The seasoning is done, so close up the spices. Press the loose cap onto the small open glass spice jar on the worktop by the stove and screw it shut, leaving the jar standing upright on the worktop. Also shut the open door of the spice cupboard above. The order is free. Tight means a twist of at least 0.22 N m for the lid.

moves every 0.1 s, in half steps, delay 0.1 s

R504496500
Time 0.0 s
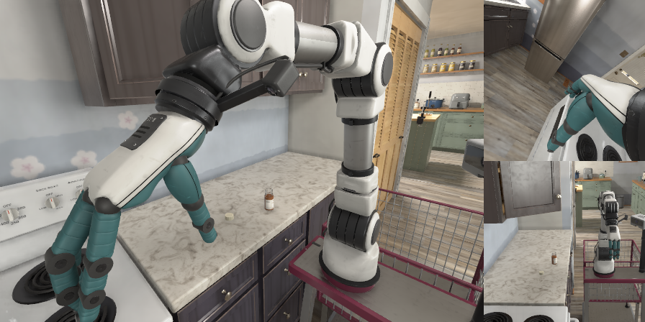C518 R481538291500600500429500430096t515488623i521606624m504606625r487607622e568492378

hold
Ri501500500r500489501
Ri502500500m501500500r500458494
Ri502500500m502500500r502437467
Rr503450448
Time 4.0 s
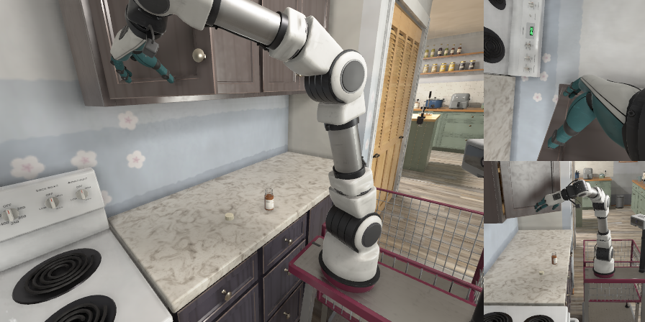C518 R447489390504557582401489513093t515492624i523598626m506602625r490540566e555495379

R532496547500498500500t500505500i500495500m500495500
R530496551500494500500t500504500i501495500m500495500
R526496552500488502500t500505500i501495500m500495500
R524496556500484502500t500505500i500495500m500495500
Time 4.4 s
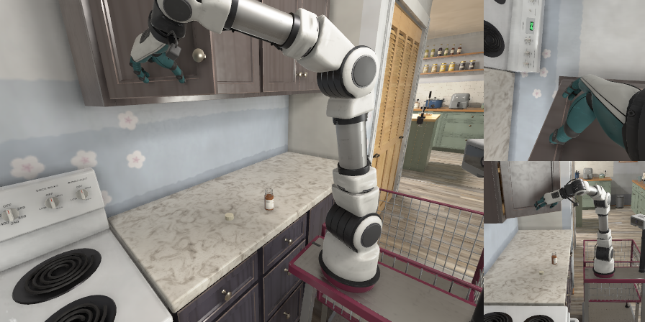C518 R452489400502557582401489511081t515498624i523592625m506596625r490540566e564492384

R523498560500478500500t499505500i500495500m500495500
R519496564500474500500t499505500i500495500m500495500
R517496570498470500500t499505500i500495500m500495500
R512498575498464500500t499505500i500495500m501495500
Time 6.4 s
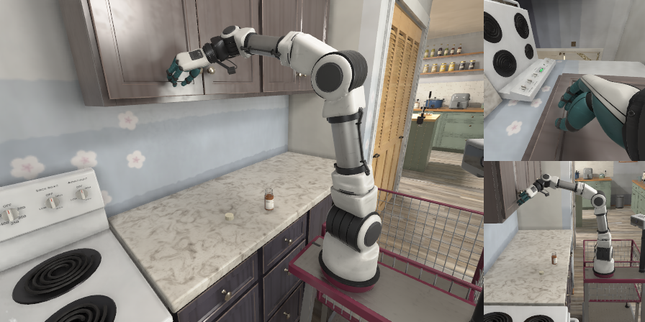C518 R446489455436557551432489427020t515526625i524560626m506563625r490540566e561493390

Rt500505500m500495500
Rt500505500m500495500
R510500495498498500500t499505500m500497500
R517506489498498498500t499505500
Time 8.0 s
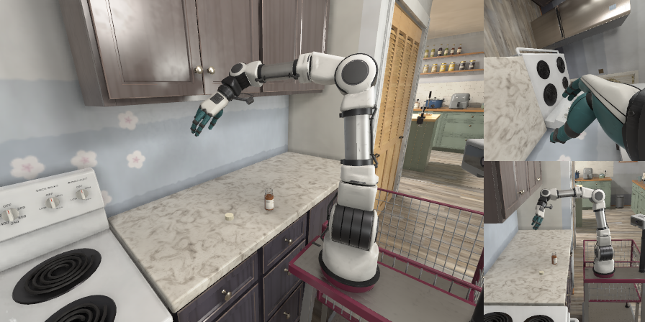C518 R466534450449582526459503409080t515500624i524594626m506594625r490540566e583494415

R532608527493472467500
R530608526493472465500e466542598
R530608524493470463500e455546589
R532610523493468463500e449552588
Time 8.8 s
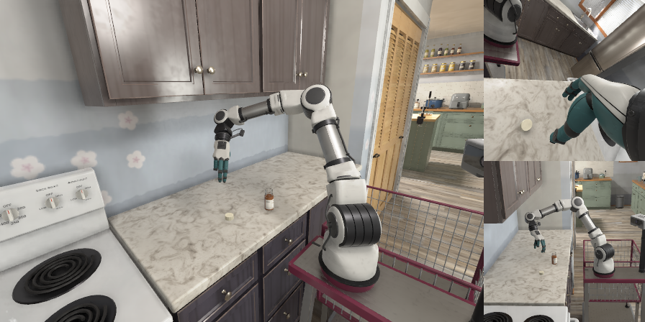C518 R480586460492600502506502400080t515499624i524594626m506594625r490540566e566516457

R511590507497490488500e469542542
R506584502e479536532
R506578500e486532527
R504568500502500500500
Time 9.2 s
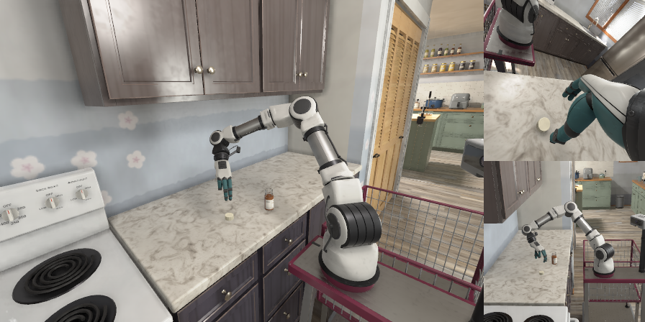C518 R482607461500600499512499401080t515499624i524594626m506594625r490540566e562524465

R502548500
R502530500500500500500
R502514500
hold
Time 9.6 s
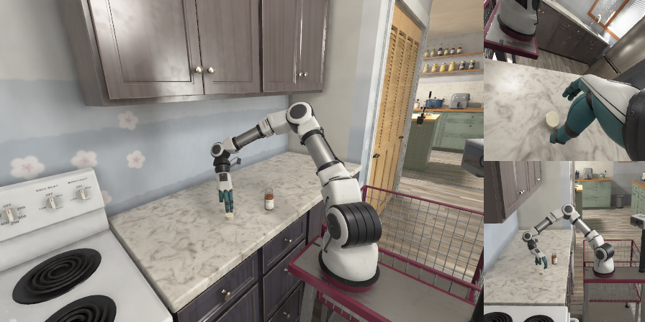C518 R482616461501600500512500401080t515499624i524594626m506594625r490540566e560528468

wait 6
R502496500
hold
hold
R502506500t500502500i500499500m500498500
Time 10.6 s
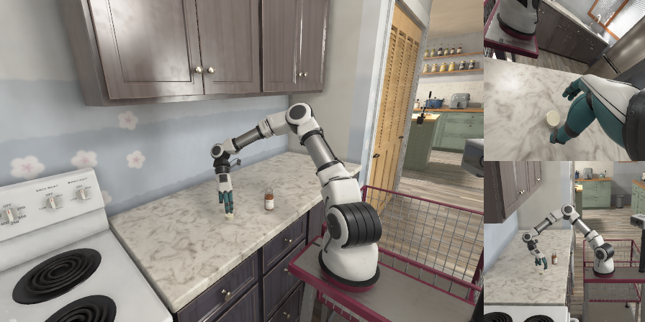C518 R482617461500600500512500401080t515499624i524594626m506594625r490540566e560528468

R502518500t500512500i500489500m500488500
R502532498t500512500m500488500
R502540498t500511500i500490500m500490500e489518511
R504538500t500503500i500496500e487516511
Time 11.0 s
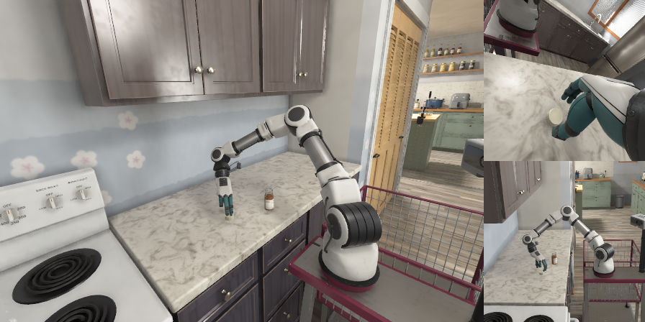C518 R482624461500600500512500401057t515511624i524583626m506583625r490540566e559531470

R504530500i500500499m500499500
R504522498t500508499i500496499m500495499r500500499
R504512498t500502500i500498500m500499500r500501500
Rt500508499i500495500m500496499r500500499
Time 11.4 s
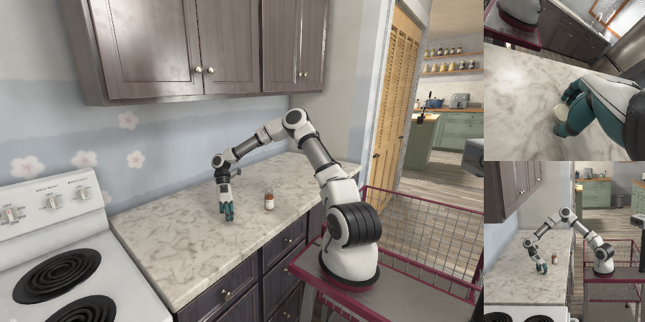C518 R482629461500600500512500401048t515516624i524580625m506578625r490540566e558533472

Rt500497500i500501500m500502500r500500501
Rt500504500i500495500m500496500
Rm500496501
hold
R502498500t500504500i500496500m500495500
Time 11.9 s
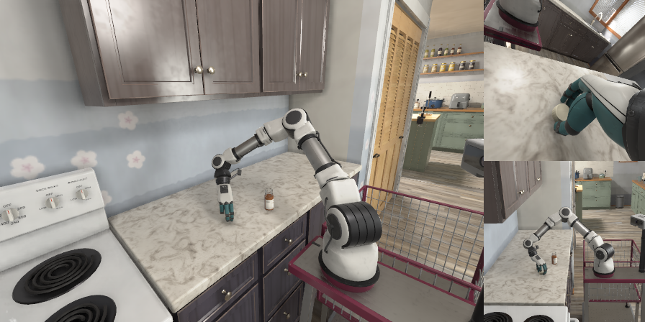C518 R482629461500600500512500401042t515519624i524575625m506576625r490540567e558533472

Ri500496500m500495500r500500499
Rt500503500i500496500m500495500
Rt500499500i500496500m500495500
Rt500507499m500497499
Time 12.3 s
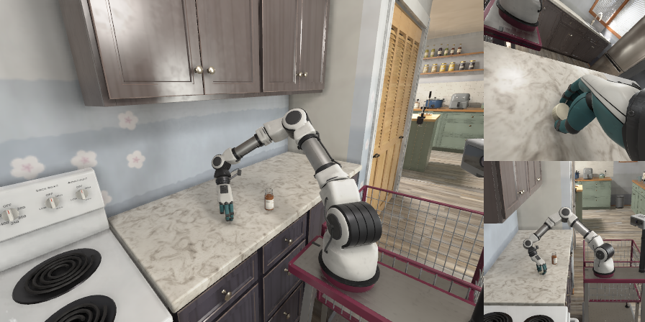C518 R482629461500600500512500401035t515521624i524570625m506570626r490540566e558533472

Rt502525494i499490498m499490496r500500498
Rt504540485i498484495m499484493r500500497
Rt505541482i498481493m499481491r500500497
Rt504541482i497478493m500478491r500500497
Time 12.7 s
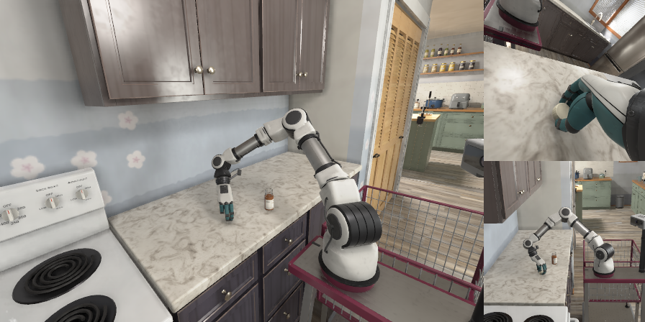C518 R482629461500600500512500401030t516525624i524570625m505569625r490540563e558533472

Rr500500497
Ri497477493r500500497
Rr500501497
R502494500
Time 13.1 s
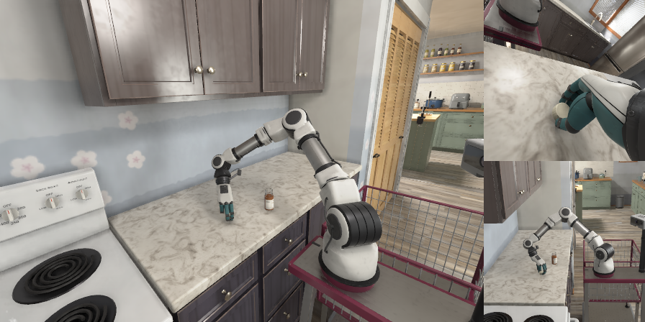C518 R482629461500600500512500401030t515525624i525569625m507569625r490541559e558533472

R502484500r500501498
R504470500
R504446500t506541482m498477490r500501498
R504422500e510466475
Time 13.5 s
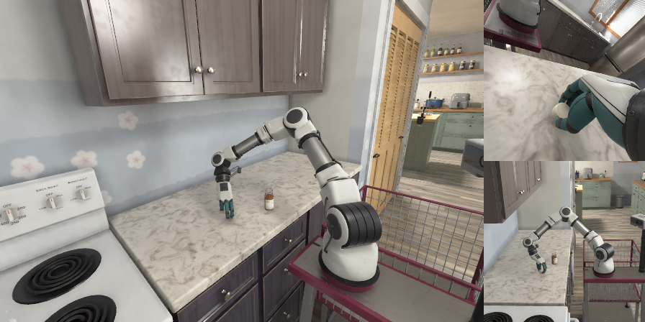C518 R482623461500600500512500401030t514525624i525569625m506569625r490542557e559531470

R506404500e513458467
R510398501500498500500e517460467
R525408508500496500500e524466472
R543428515500494500500e532470476
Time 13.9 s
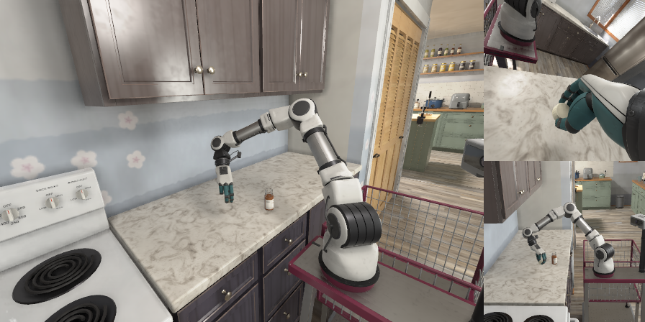C518 R485604461500600500514500401029t515525624i525569625m505569625r490542556e564522463

R566450525500492500500e544476481
R586472531498488500500e553480488
R595484536498486500500e555484490
R599490540500486498500e555486488
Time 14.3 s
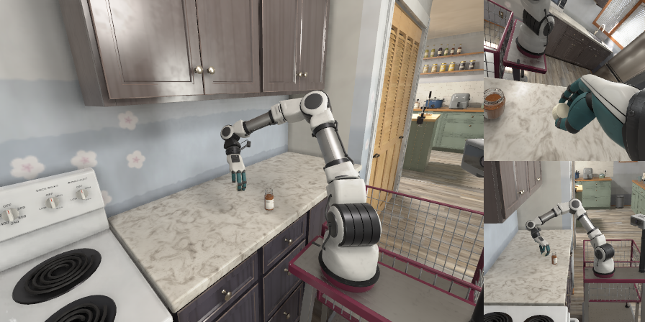C518 R498597467500600500520500402029t515525624i525569625m505569625r490542556e572517460

R599492538500486498500e553488488
R595494536500488500500e551490488
R584500531500490500500e543494491
R568506527500492498500e532500497
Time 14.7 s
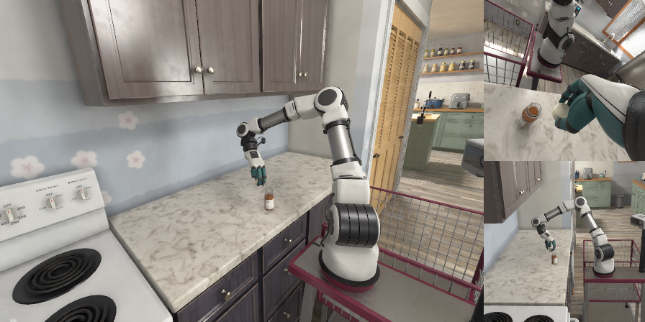C518 R521596476499600500530500405029t515525624i525569625m505569625r490542556e587514456

R547512518500494498500e520504504
R527516510e509506507
R516514505
R510508503
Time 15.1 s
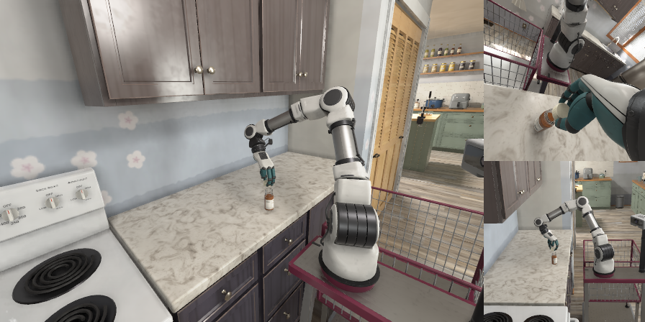C518 R527599478500600500532500405029t515525624i525569625m505569625r490542556e590515457

R506504500
hold
hold
Ri496477492m501479491r500501500
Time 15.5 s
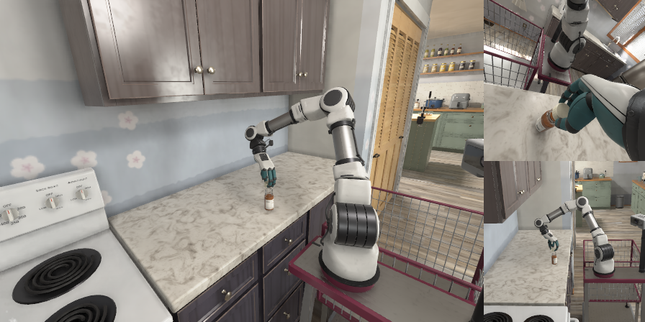C518 R528600479500600500532500405029t515525624i525569625m505569625r490542556e590515457

hold
hold
R509504493514500505500
R513510487525500508500
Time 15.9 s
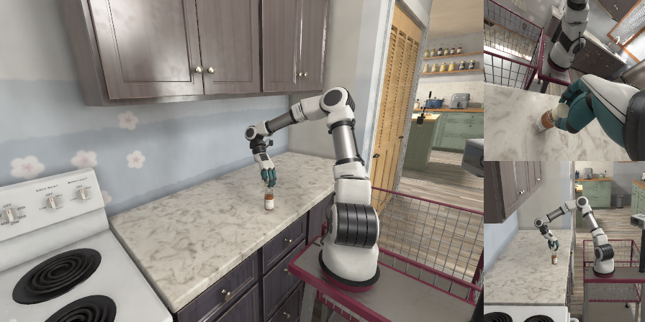C518 R528601478499600503532504405030t515524624i525569625m508569626r490543556e591513455

R511510485531500510500
R507510491529500510500
R505508492519498508500e501474458
R504504498510500505500
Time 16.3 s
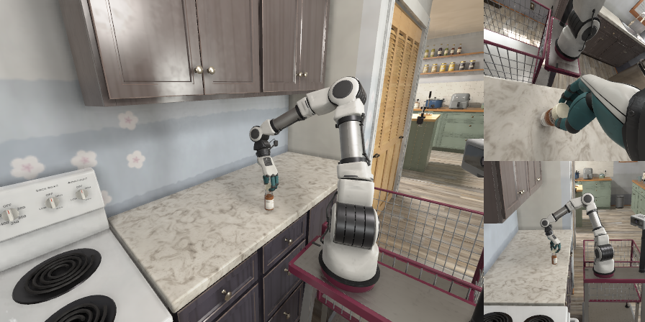C518 R529603477493597522532523408030t515524624i525569625m508569626r490543556e593507445

R502500502504500502500
R502498504
R500498506
R500498506
